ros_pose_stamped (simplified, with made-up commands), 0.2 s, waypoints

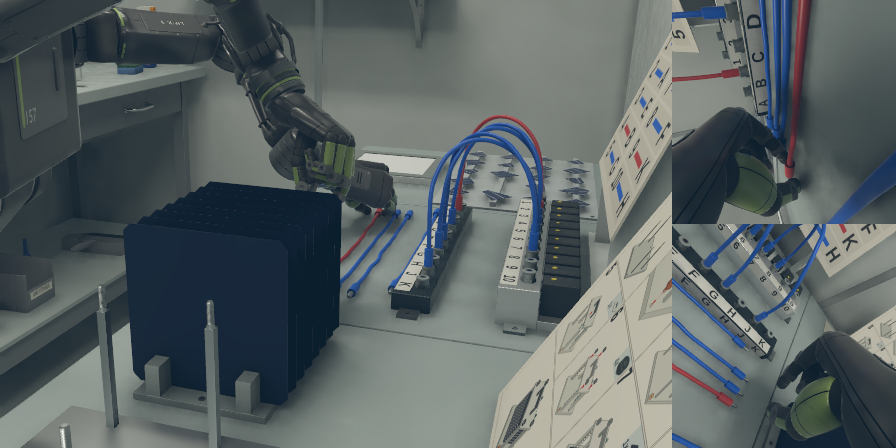R 461 -37 125, -7 -25 -97, 96 -29 1, 8, tips 15 30 124, 15 63 126, 6 43 74, -10 40 66, -22 39 59. L 554 303 11, 20 79 -58, -97 24 0, 8, tips 15 -31 124, 15 -64 125, 6 -43 74, -10 -40 66, -22 -39 59. Base. Camera 475 -964 391, 1 95 -31, 100 0 2
right_pose: {position: {x: 0.4609, y: -0.0369, z: 0.1247}, orientation: {x: 0.795, y: 0.592, z: -0.103, w: 0.080}}
right_gripper: {position: 0.0079}
right_thumb: {thumb_x: 0.0152, thumb_y: 0.0304, thumb_z: 0.1243}
right_index: {index_x: 0.0151, index_y: 0.0631, index_z: 0.1256}
right_middle: {middle_x: 0.0061, middle_y: 0.0434, middle_z: 0.0741}
right_ring: {ring_x: -0.0096, ring_y: 0.0400, ring_z: 0.0657}
right_little: {little_x: -0.0216, little_y: 0.0394, little_z: 0.0594}
left_pose: {position: {x: 0.5543, y: 0.3031, z: 0.0110}, orientation: {x: -0.548, y: 0.700, z: 0.282, w: 0.361}}
left_gripper: {position: 0.0076}
left_thumb: {thumb_x: 0.0147, thumb_y: -0.0309, thumb_z: 0.1241}
left_index: {index_x: 0.0153, index_y: -0.0637, index_z: 0.1251}
left_middle: {middle_x: 0.0062, middle_y: -0.0433, middle_z: 0.0739}
left_ring: {ring_x: -0.0098, ring_y: -0.0403, ring_z: 0.0657}
left_little: {little_x: -0.0215, little_y: -0.0385, little_z: 0.0592}
base: {forward: 0.0000, left: 0.0000, turn_left: 0.000}

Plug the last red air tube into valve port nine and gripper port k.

right_pose: {position: {x: 0.4613, y: -0.0368, z: 0.1245}, orientation: {x: 0.795, y: 0.592, z: -0.103, w: 0.080}}
right_gripper: {position: 0.0077}
right_thumb: {thumb_x: 0.0154, thumb_y: 0.0306, thumb_z: 0.1238}
right_index: {index_x: 0.0149, index_y: 0.0631, index_z: 0.1256}
right_middle: {middle_x: 0.0061, middle_y: 0.0436, middle_z: 0.0742}
right_ring: {ring_x: -0.0097, ring_y: 0.0408, ring_z: 0.0651}
right_little: {little_x: -0.0212, little_y: 0.0394, little_z: 0.0588}
left_pose: {position: {x: 0.5530, y: 0.3036, z: 0.0093}, orientation: {x: -0.548, y: 0.700, z: 0.283, w: 0.359}}
left_gripper: {position: 0.0074}
left_thumb: {thumb_x: 0.0157, thumb_y: -0.0309, thumb_z: 0.1241}
left_index: {index_x: 0.0153, index_y: -0.0635, index_z: 0.1250}
left_middle: {middle_x: 0.0060, middle_y: -0.0433, middle_z: 0.0731}
left_ring: {ring_x: -0.0098, ring_y: -0.0403, ring_z: 0.0655}
left_little: {little_x: -0.0213, little_y: -0.0383, little_z: 0.0592}
base: {forward: -0.0001, left: -0.0001, turn_left: -0.001}
